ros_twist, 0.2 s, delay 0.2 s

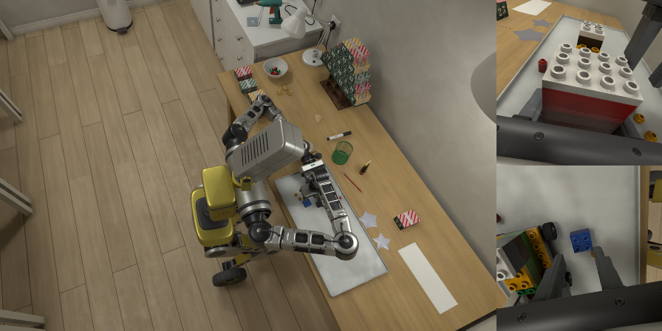R 329 -57 70, 0 1 -100, -99 -15 0, 39. L 402 -10 41, 14 -94 -31, -99 -15 0, 64. Base. Camera -115 -569 1454, 14 46 -88, 97 -24 2

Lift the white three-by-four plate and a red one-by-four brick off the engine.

right_twist: {linear: {x: 0.134, y: 0.130, z: 0.116}, angular: {x: 0.13, y: 0.05, z: 0.00}}
right_gripper: {position: 0.076}
left_twist: {linear: {x: 0.000, y: 0.000, z: 0.000}, angular: {x: 0.00, y: 0.00, z: 0.00}}
left_gripper: {position: 0.053}
cmd_vel: {linear: {x: 0.000, y: 0.000}, angular: {z: 0.00}}
